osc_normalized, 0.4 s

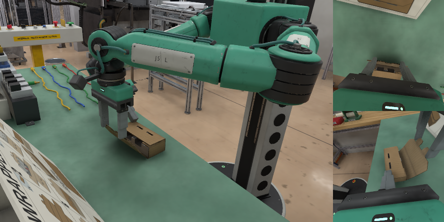R 589 208 54, -32 75 -58, 92 40 0, 0. L 666 309 87, 0 1 -100, 40 -92 0, 68. Camera 759 894 416, -34 -84 -43, -93 35 5

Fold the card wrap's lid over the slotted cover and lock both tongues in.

[0.001, -0.002, 0.000, 0.000, 0.000, -0.001, 1.00, -0.036, -0.016, 0.022, -0.011, -0.007, 0.003, -0.44]
